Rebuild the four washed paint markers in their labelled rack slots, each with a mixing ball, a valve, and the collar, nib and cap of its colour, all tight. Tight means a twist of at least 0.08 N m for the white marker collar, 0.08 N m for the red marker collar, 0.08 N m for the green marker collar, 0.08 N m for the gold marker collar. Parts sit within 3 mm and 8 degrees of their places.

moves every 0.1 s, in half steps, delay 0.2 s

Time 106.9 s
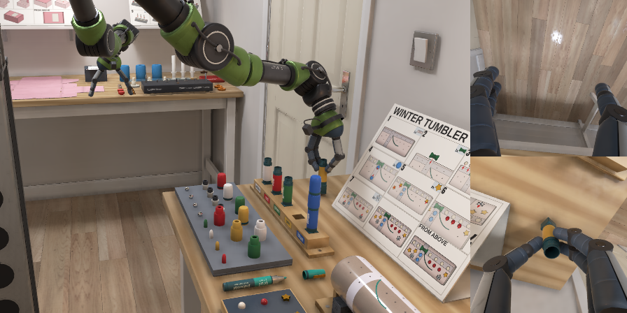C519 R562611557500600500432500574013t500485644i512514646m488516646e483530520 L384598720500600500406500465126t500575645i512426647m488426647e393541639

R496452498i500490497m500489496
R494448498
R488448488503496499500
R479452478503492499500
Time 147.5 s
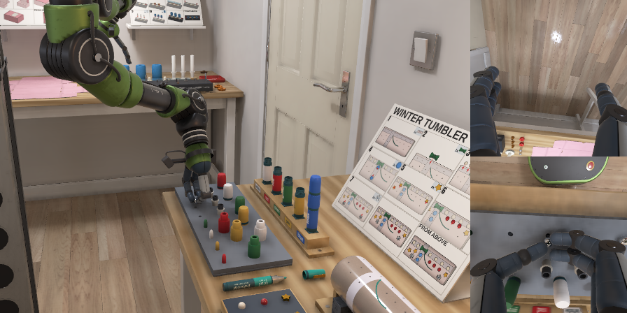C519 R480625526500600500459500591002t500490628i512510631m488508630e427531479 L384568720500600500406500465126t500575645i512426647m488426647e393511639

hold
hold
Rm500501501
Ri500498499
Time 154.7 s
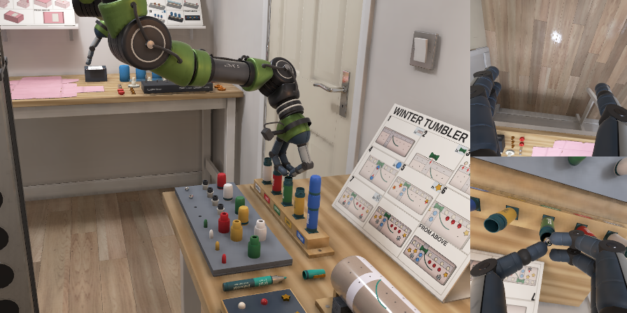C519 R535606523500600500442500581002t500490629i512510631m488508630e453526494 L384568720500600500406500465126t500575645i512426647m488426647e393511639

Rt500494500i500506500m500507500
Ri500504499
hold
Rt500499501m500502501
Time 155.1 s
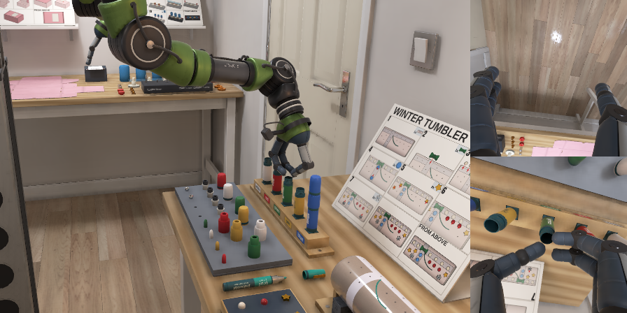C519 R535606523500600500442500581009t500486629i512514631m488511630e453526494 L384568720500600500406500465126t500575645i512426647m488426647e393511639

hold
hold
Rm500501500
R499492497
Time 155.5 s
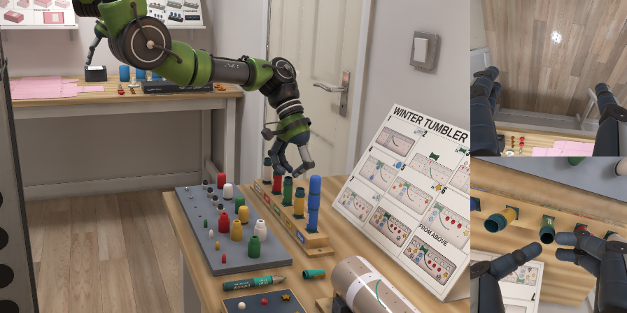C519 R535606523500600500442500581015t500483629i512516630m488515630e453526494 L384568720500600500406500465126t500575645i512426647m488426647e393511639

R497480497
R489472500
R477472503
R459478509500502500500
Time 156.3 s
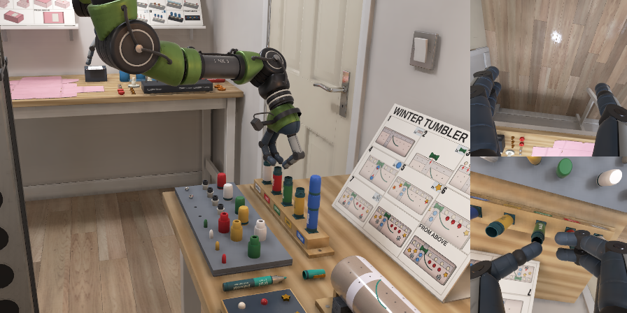C519 R528600524500600500443500582015t500483630i512516630m488516630e448527492 L384568720500600500406500465126t500575645i512426647m488426647e393511639

R412502519500508500500
R408504522
R405510524501508503500
R403518524501508503500
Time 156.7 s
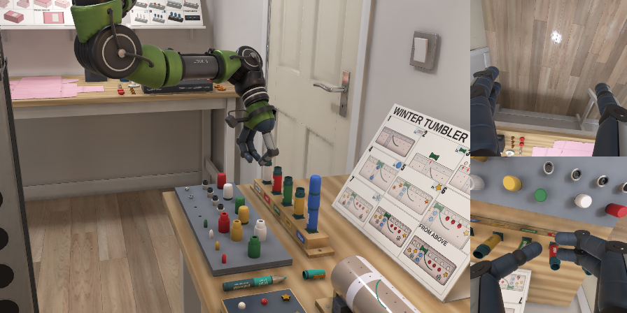C519 R514600528501600500446501584015t500483630i512516630m488516630e439529489 L384568720500600500406500465126t500575645i512426647m488426647e393511639

R404524522501508503500
R408530522500506500500
R412532523500506500500
R415534525502506501500
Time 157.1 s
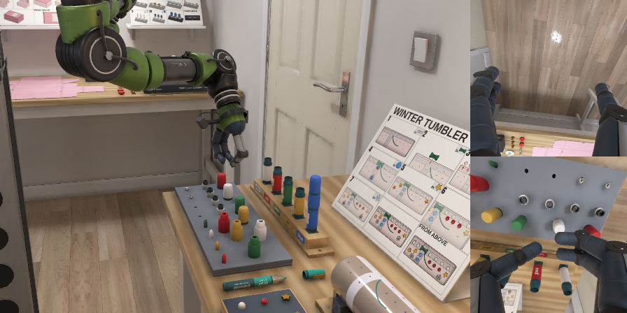C519 R497603532500600500450501586015t500483630i512516630m488516630e432530484 L384568720500600500406500465126t500575645i512426647m488426647e393511639

R421534523501506503500
R431540518501506503500
R444550513
R462556508
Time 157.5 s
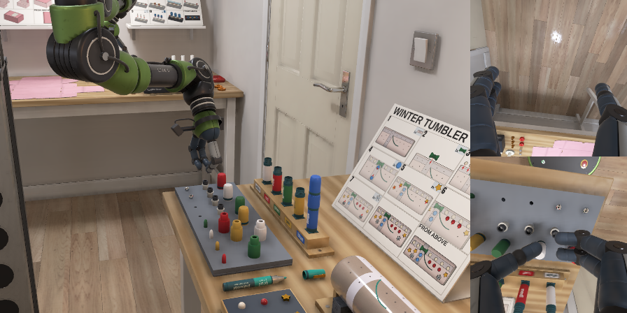C519 R483609537501600500453501588015t500483630i512516630m488516630e429531482 L384568720500600500406500465126t500575645i512426647m488426647e393511639

R480558502
R490552498
R495544496
R497530497
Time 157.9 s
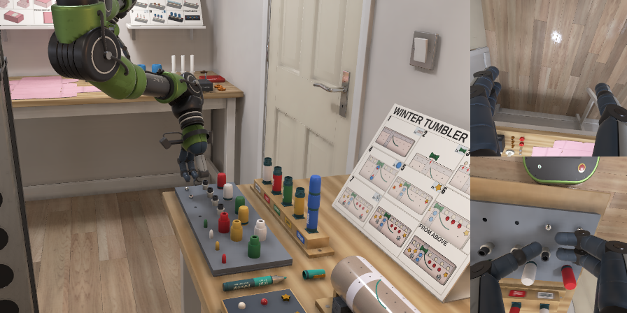C519 R477619538500600499454501589015t500483630i512516630m488516630e430530484 L384568720500600500406500465126t500575645i512426647m488426647e393511639

R499516497
hold
hold
R499500497
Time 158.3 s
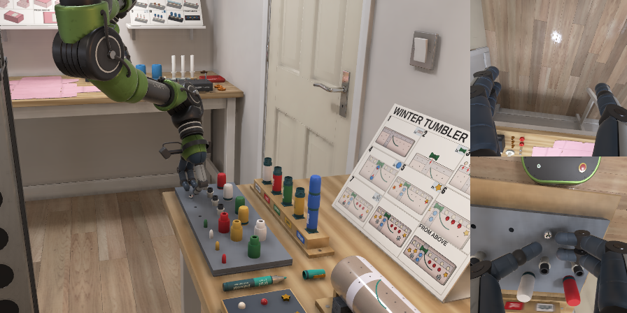C519 R476624538500600500454500589015t500483630i512516630m488516630e431530486 L384568720500600500406500465126t500575645i512426647m488426647e393511639

hold
R499502497
R497508497
R496514498
R496516498
R496516498
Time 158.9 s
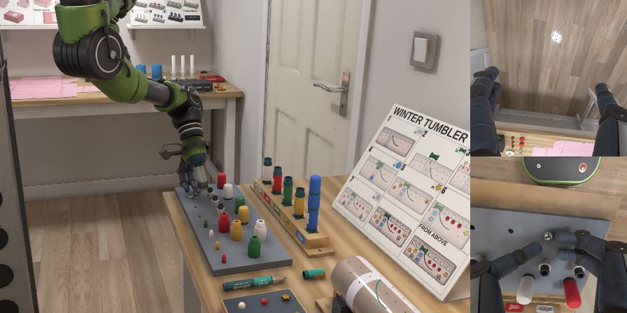C519 R476625538500600500454500589015t500483630i512516630m488516630e431530486 L384568720500600500406500465126t500575645i512426647m488426647e393511639

R495516496
R495514496
hold
Rt500499500
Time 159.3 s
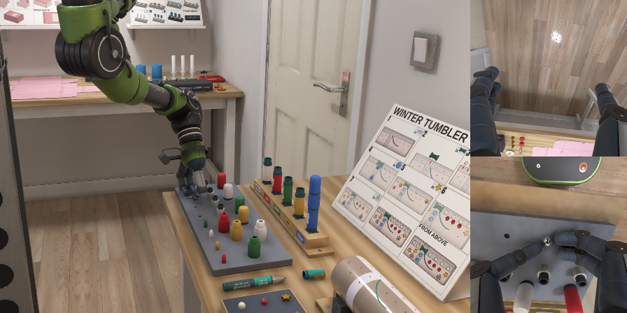C519 R476628538500600500454500589015t500484629i512516630m488516630e432530487 L384568720500600500406500465126t500575645i512426647m488426647e393511639

hold
Rt500504501i500495500m500495500
Rt500503501
Rt500503501
Rt500499501i500499500m500499500
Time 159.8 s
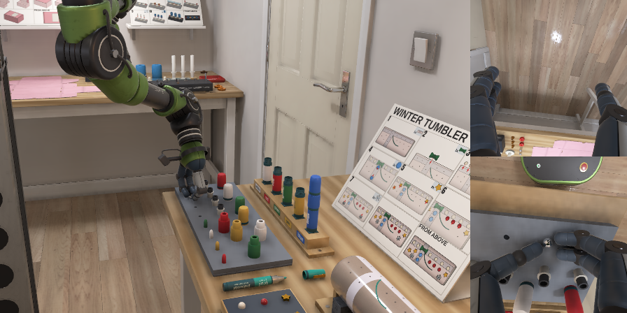C519 R476628538500600500454500589012t500485628i512514630m488514630e432530487 L384568720500600500406500465126t500575645i512426647m488426647e393511639

Rt500501500i500499499m500499499
Rt500502499
hold
Rt500502500i500499500m500499500
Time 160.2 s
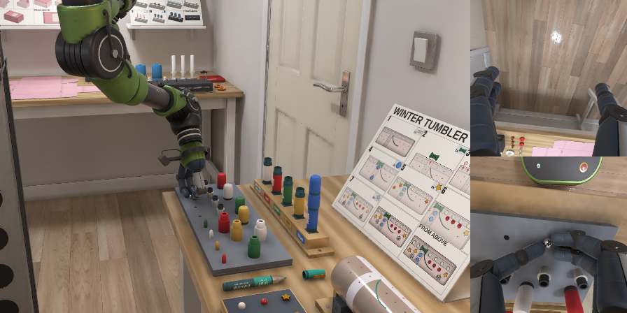C519 R476628538500600500454500589007t500487628i512511630m488512630e432530487 L384568720500600500406500465126t500575645i512426647m488426647e393511639

Rm500499500
hold
Ri500498499
Rm500499500
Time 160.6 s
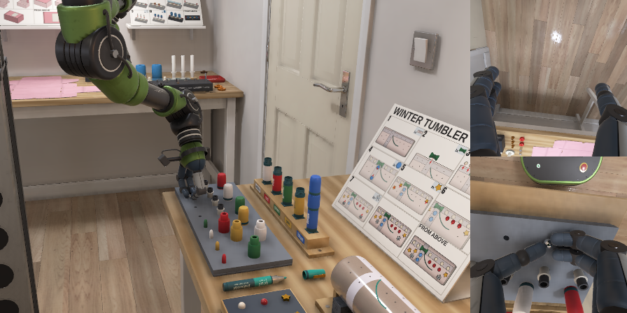C519 R476629538500600500454500589005t500489627i512511630m488511630e432530487 L384568720500600500406500465126t500575645i512426647m488426647e393511639

hold
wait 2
R498500499
hold
R498498499
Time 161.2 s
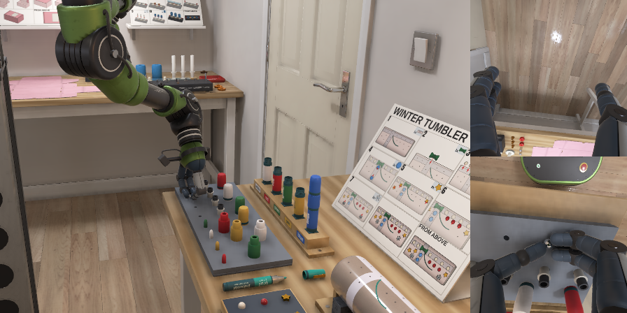C519 R476629538500600500454500589004t500489627i512511630m488510630e432530487 L384568720500600500406500465126t500575645i512426647m488426647e393511639

R498494499t500502500
R499490497i500499500
R499486497m500499500
R499486497i500498499
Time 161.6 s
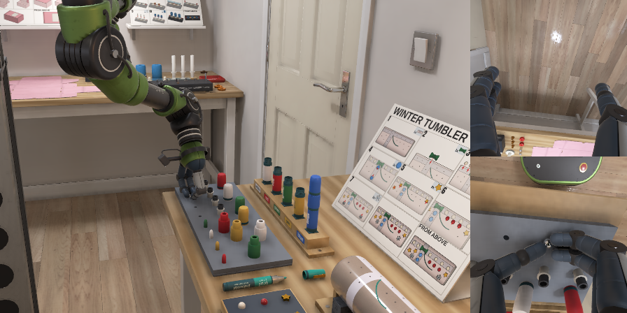C519 R476628538500600500454500589004t500488628i512510630m488510630e432530487 L384568720500600500406500465126t500575645i512426647m488426647e393511639

R499490497i500497499
hold
Ri500498499
hold
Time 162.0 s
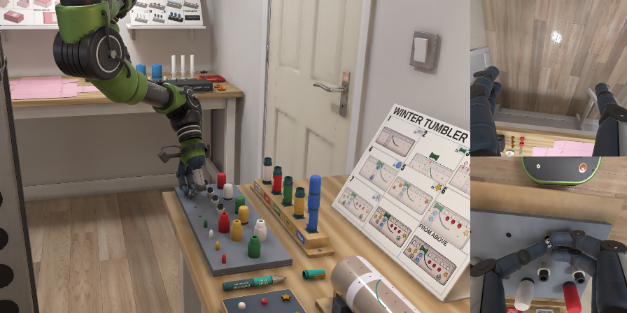C519 R476626538500600500454500589003t500489628i512511630m488509630e431530486 L384568720500600500406500465126t500575645i512426647m488426647e393511639

hold
R499490497
R499480497
R499470497
R500462500
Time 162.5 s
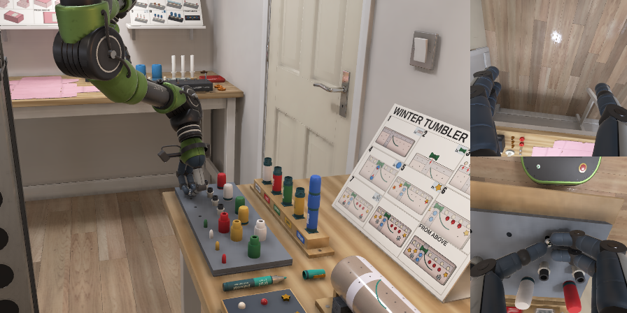C519 R476626538500600500454500589003t500489628i512511630m488509629e431530486 L384568720500600500406500465126t500575645i512426647m488426647e393511639

R501456498
R504452500
R514448497500498500500
R527448498500496500500
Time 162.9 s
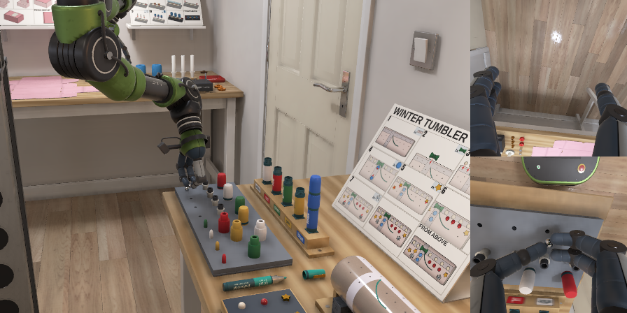C519 R476620538500600500454500589003t500489628i512511630m488509629e430530483 L384568720500600500406500465126t500575645i512426647m488426647e393511639

R540450498
R551454498500496500500
R559458499500494500500
R565462500500492500500
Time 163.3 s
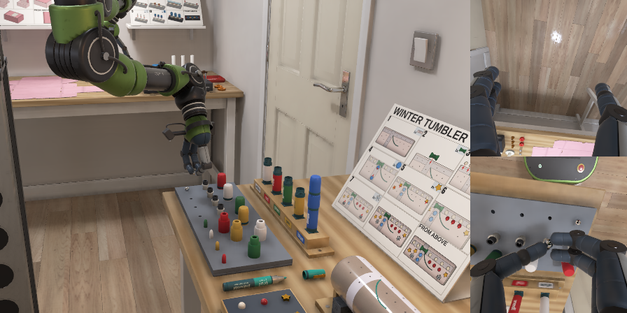C519 R480611538500600500452500588003t500489628i512511630m488509629e429531482 L384568720500600500406500465126t500575645i512426647m488426647e393511639

R570464499
R572468498499494497500
R573472497499494497500
R574474495501494498500
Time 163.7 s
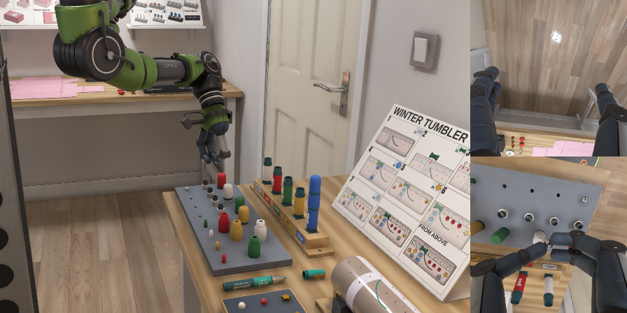C519 R491604539499600500449499586003t500489628i512511630m488509629e432530485 L384568720500600500406500465126t500575645i512426647m488426647e393511639

R574480495501494498500
R573486497500494500500
R572494498500494500500
R572498498500494500500
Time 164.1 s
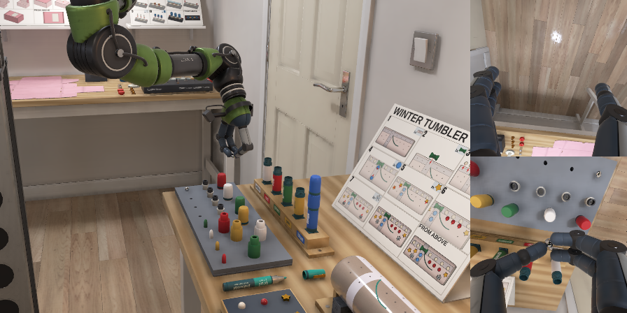C519 R504600538500600500446500584003t500489628i512511630m488509629e437530490 L384568720500600500406500465126t500575645i512426647m488426647e393511639

R569500497501494498500
R567500496499494497500
R559500495
R552502496
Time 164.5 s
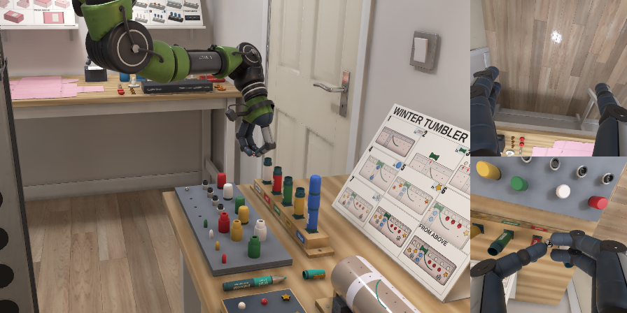C519 R517599539499600500443500582003t500489628i512511630m488509629e444528495 L384568720500600500406500465126t500575645i512426647m488426647e393511639

R547504496
R540508498
R528514497
R512518497
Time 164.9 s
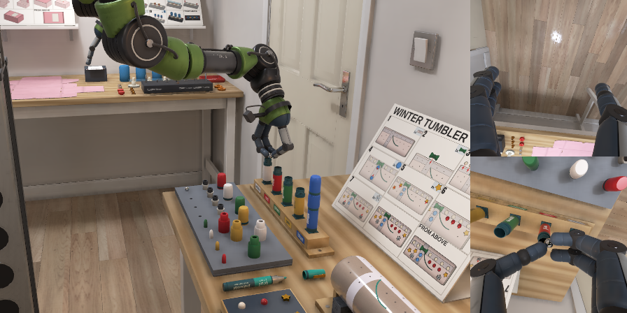C519 R527600538500600499442500581003t500489628i512511630m488509629e451525499 L384568720500600500406500465126t500575645i512426647m488426647e393511639

R503514497
hold
hold
hold
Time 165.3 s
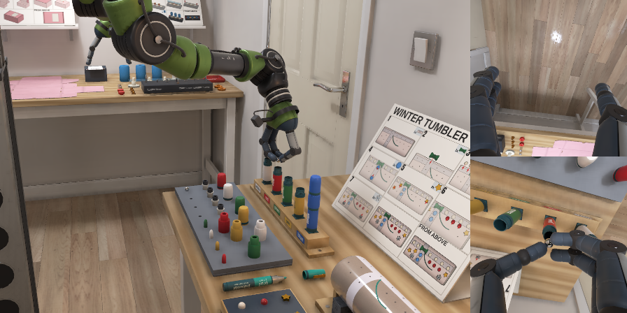C519 R530603538500600499442500581003t500489628i512511630m488509629e454524500 L384568720500600500406500465126t500575645i512426647m488426647e393511639

R500504500
R500510500
R502514501
R500514500
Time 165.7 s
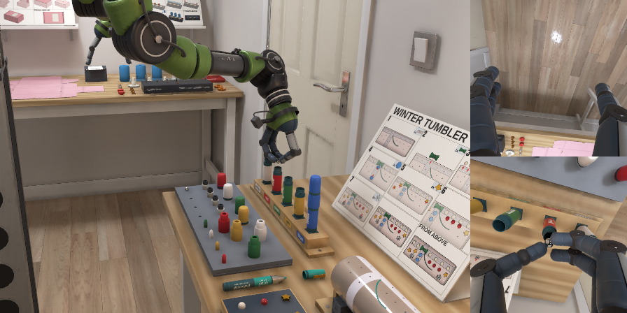C519 R530603538500600499442501581003t500489628i512511630m488509629e455524501 L384568720500600500406500465126t500575645i512426647m488426647e393511639

R498510499
Ri500499500
Rt500501500
Rt500499500i500501500m500501500
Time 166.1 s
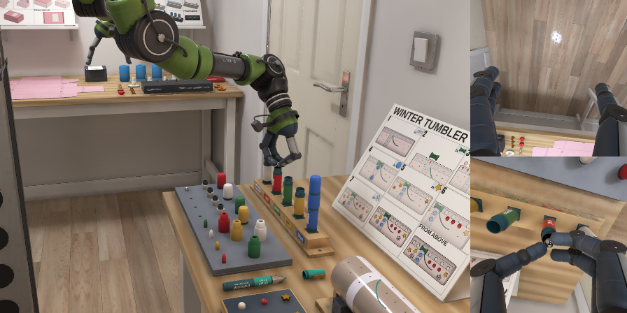C519 R530606539500600499442501581003t500489628i512511630m488509629e456523501 L384568720500600500406500465126t500575645i512426647m488426647e393511639

Rt500497500i500502500m500503500
Rt500494501i500505500m500506501
Rm500506501
Rt500496501
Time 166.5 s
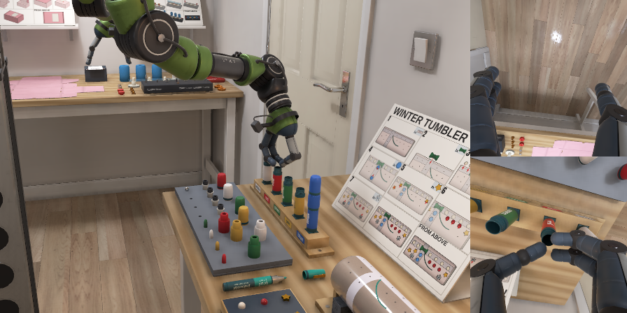C519 R530606539500600499442501581006t500488628i512512631m488510629e456523501 L384568720500600500406500465126t500575645i512426647m488426647e393511639

Ri500502500
hold
Rm500501500
hold
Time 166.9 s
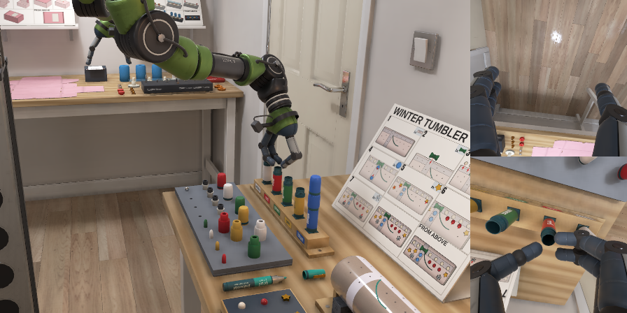C519 R530606539500600499442501581015t500484629i512516631m488515631e456523501 L384568720500600500406500465126t500575645i512426647m488426647e393511639

hold
R499488497
R497476497
R483472499
R466474503
R449482508
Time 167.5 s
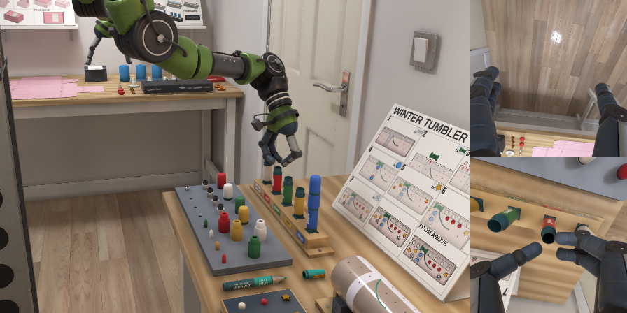C519 R530604539500600500442501581015t500483629i512516631m488516631e455524501 L384568720500600500406500465126t500575645i512426647m488426647e393511639

R438488513502502501500
R426494514
R419496516
R414498518500502500500
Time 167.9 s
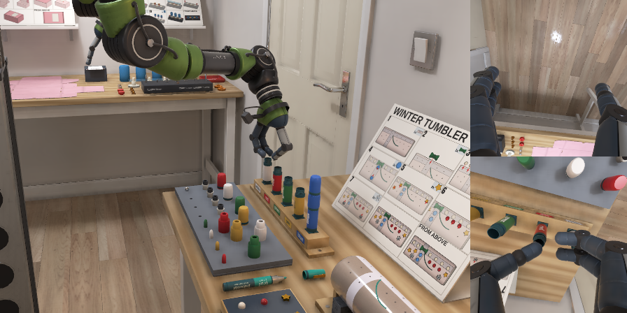C519 R523601540501600500442501581015t500483629i512516631m488516631e449526498 L384568720500600500406500465126t500575645i512426647m488426647e393511639

R412500517500504500500
R410506516
R409512515
R410520516499502502500
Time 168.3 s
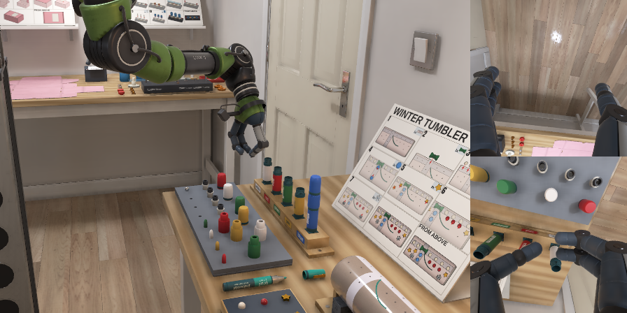C519 R509600544501600500443501582015t500483629i512516631m488516631e442528495 L384568720500600500406500465126t500575645i512426647m488426647e393511639

R410528516
R412532517501504503500
R413536515
R418536515502504501500
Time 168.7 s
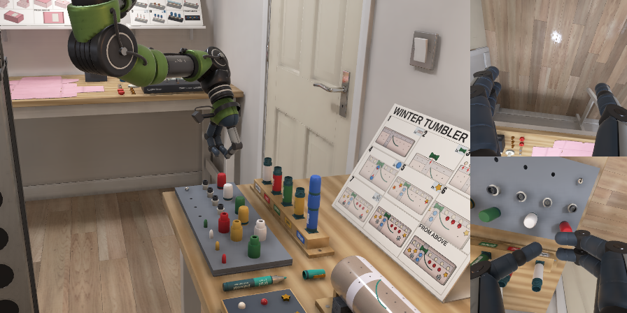C519 R493603547501600499444501583015t500483629i512516631m488516631e436529491 L384568720500600500406500465126t500575645i512426647m488426647e393511639

R420538514
R435546509
R450552505
R471556503
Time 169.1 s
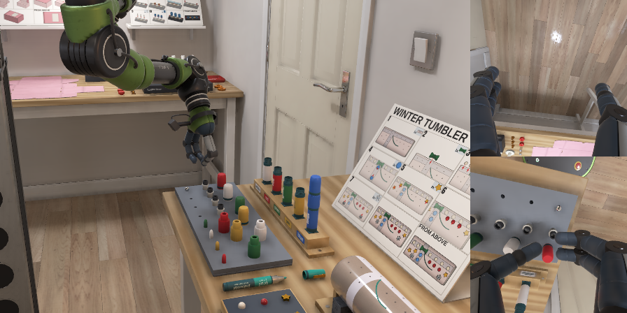C519 R479610550501600500446501584015t500483629i512516631m488516631e433530490 L384568720500600500406500465126t500575645i512426647m488426647e393511639

R485554500
R494548498
R497538497
R499524497
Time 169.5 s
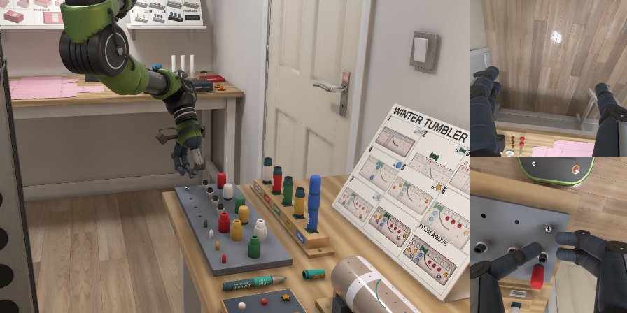C519 R472619551500600500446500584015t500483629i512516631m488516631e433530492 L384568720500600500406500465126t500575645i512426647m488426647e393511639

hold
R499502497
hold
hold
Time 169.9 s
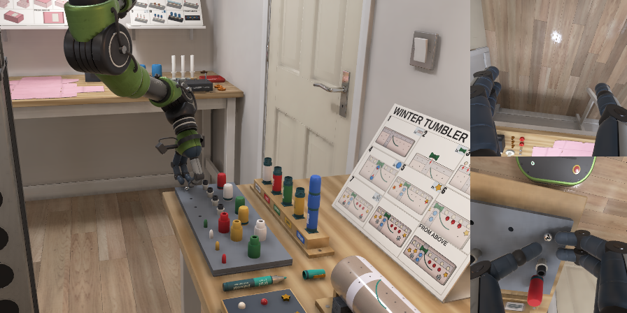C519 R472625551500600500446500584015t500483629i512516631m488516631e434529494 L384568720500600500406500465126t500575645i512426647m488426647e393511639

R499502497
R501508498
R501512498
R501516498
R499516497
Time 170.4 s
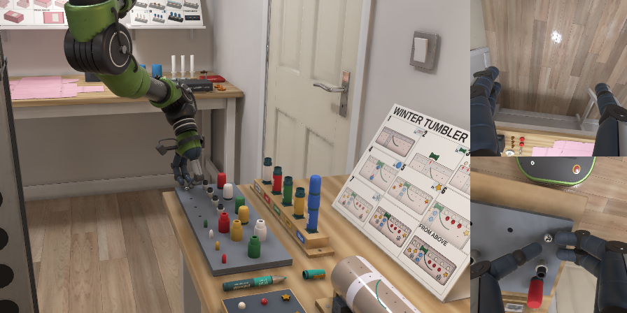C519 R472626551500600500446500584015t500483629i512516631m488516631e434529494 L384568720500600500406500465126t500575645i512426647m488426647e393511639

R499514497
R499508497
R499504497
Rt500499501
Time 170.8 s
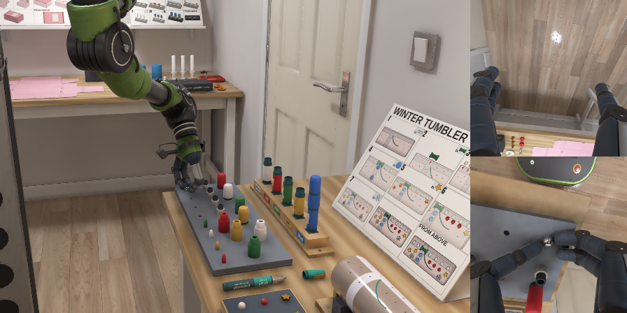C519 R472628551500600500446500584015t500484629i512516631m488516631e434529496 L384568720500600500406500465126t500575645i512426647m488426647e393511639

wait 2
Rt500504501i500495500m500495500
hold
Ri500495500m500495500
Rt500499501i500499500m500499500
Rt500501500i500498499m500498499
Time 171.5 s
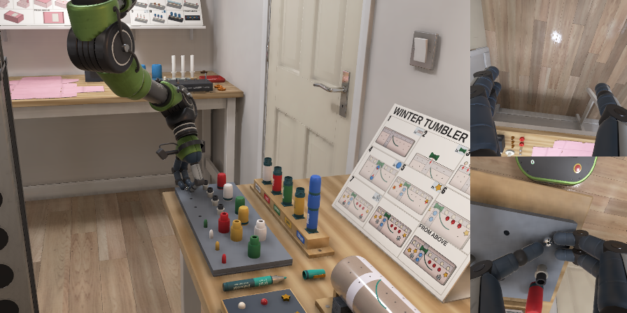C519 R472628551500600500446500584010t500486628i512513631m488513631e435529496 L384568720500600500406500465126t500575645i512426647m488426647e393511639

Rt500502499i500498499
Rm500498499
Ri500498499
hold
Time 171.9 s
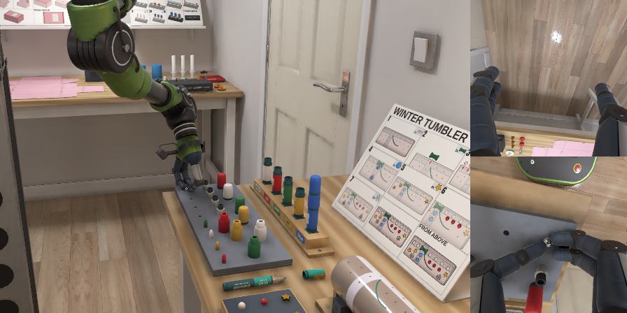C519 R472628551500600500446500584006t500488628i512511630m488511630e435529496 L384568720500600500406500465126t500575645i512426647m488426647e393511639

Ri500498499
hold
hold
R499500497
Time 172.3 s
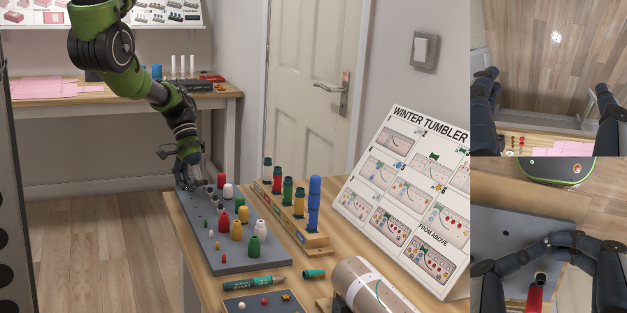C519 R472629551500600500446500584004t500489628i512511630m488510630e435529496 L384568720500600500406500465126t500575645i512426647m488426647e393511639

R499498497
hold
hold
R499494497m500499500
R499488497
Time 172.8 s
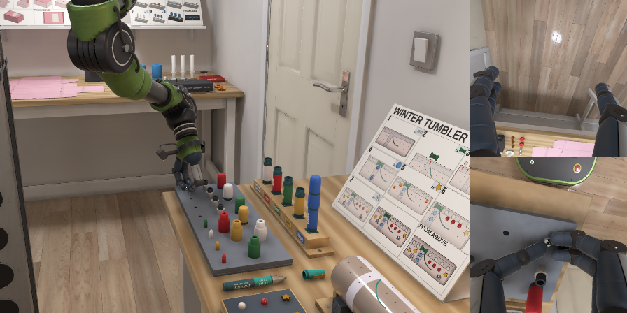C519 R472629551500600500446500584004t500489628i512511630m488510630e435529496 L384568720500600500406500465126t500575645i512426647m488426647e393511639

R499484497
R499484497
Rt500502500i500498500
hold
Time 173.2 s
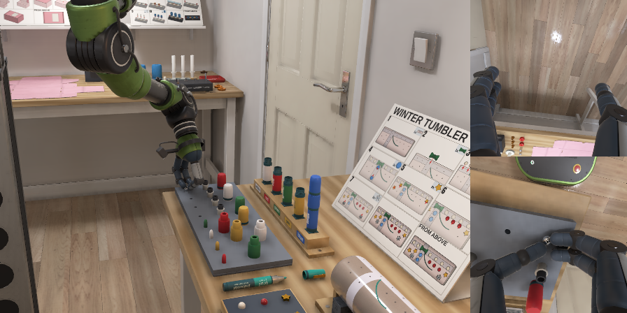C519 R472627551500600500446500584003t500489628i512510630m488509630e434529495 L384568720500600500406500465126t500575645i512426647m488426647e393511639

Rt500498502i500501501m500500501
Rt500499502i500501501m500501501
R498498499
Rt500495501i500505501m500505501
Ri500506500m500506500
Rt500495500i500505500
